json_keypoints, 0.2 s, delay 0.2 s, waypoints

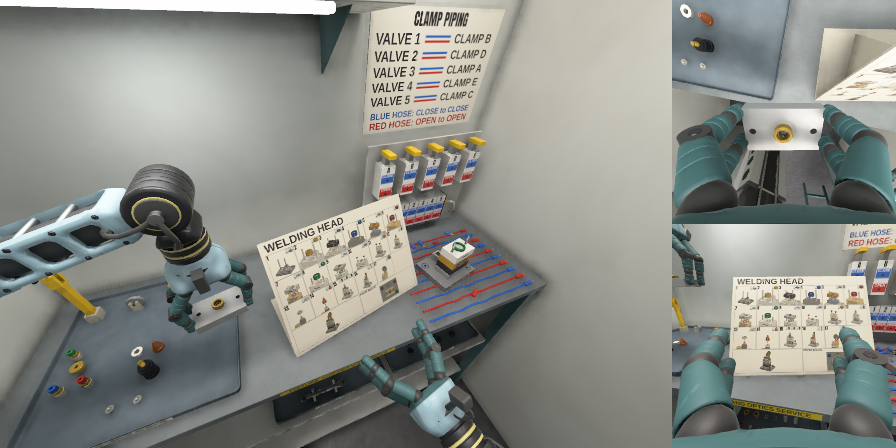R 357 -64 1011, 77 64 7, 64 -77 0, 112, tips 19 -66 131, 19 66 131, -19 66 131, -19 -66 131. L 341 260 1102, 1 0 -100, 66 -75 0, 77, tips 19 45 131, 19 -48 131, -19 -47 131, -19 46 132. Base. Camera 137 15 1475, 77 12 -62, 16 -99 0
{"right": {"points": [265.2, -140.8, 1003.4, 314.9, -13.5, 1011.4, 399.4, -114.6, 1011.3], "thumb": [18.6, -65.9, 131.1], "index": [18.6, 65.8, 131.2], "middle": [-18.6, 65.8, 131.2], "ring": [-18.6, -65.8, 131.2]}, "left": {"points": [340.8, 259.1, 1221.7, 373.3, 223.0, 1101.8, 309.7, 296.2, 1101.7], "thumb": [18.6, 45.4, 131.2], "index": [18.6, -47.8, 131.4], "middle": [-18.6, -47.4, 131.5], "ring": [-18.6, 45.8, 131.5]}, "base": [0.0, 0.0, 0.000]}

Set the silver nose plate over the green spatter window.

{"right": {"points": [265.4, -142.1, 1002.8, 314.2, -14.4, 1011.0, 399.3, -115.0, 1011.7], "thumb": [18.6, -65.8, 131.2], "index": [18.6, 65.7, 131.2], "middle": [-18.6, 65.7, 131.2], "ring": [-18.6, -65.7, 131.2]}, "left": {"points": [385.5, 176.9, 1225.7, 413.6, 145.8, 1106.0, 359.2, 207.5, 1105.5], "thumb": [18.6, 15.6, 127.5], "index": [18.6, -0.5, 121.4], "middle": [-18.6, -0.2, 121.4], "ring": [-18.6, -0.2, 120.6]}, "base": [-0.4, 0.6, 0.000]}
